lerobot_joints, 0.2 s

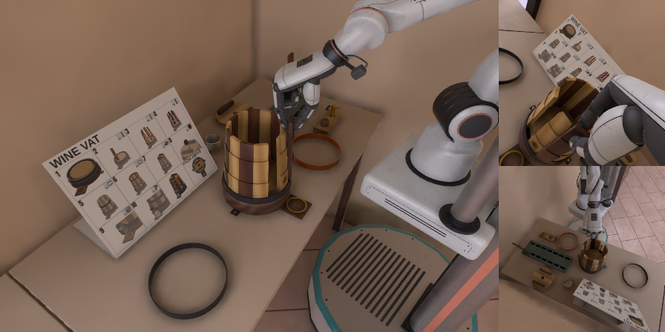R joints -42 -24 138 -15 32 1, 371 292 1023, 2 2 -100, 80 60 3, 0, tips 22 50 176, 23 77 178, 9 64 90, -15 61 80, -31 60 72. Torso joints 483. Camera -69 865 1533, 53 -51 -68, -69 -72 0
{"j1.pos": -41.9, "j2.pos": -23.6, "j3.pos": 137.8, "j4.pos": -14.6, "j5.pos": 31.7, "j6.pos": 1.3, "grip.pos": 0, "thumb_x.pos": 21.8, "thumb_y.pos": 49.8, "thumb_z.pos": 175.7, "index_x.pos": 23.1, "index_y.pos": 76.6, "index_z.pos": 178.1, "middle_x.pos": 9.3, "middle_y.pos": 63.9, "middle_z.pos": 89.5, "ring_x.pos": -14.7, "ring_y.pos": 61.1, "ring_z.pos": 79.6, "little_x.pos": -31.3, "little_y.pos": 59.6, "little_z.pos": 72.3, "t1.pos": 483.2}

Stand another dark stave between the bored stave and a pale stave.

{"j1.pos": -41.4, "j2.pos": -22.6, "j3.pos": 137.5, "j4.pos": -13.2, "j5.pos": 30.9, "j6.pos": -0.2, "grip.pos": 0, "thumb_x.pos": 23.3, "thumb_y.pos": 63.3, "thumb_z.pos": 171.6, "index_x.pos": 25.2, "index_y.pos": 62.9, "index_z.pos": 173.0, "middle_x.pos": 9.3, "middle_y.pos": 63.9, "middle_z.pos": 89.4, "ring_x.pos": -15.1, "ring_y.pos": 61.6, "ring_z.pos": 79.2, "little_x.pos": -30.2, "little_y.pos": 58.7, "little_z.pos": 72.2, "t1.pos": 483.2}
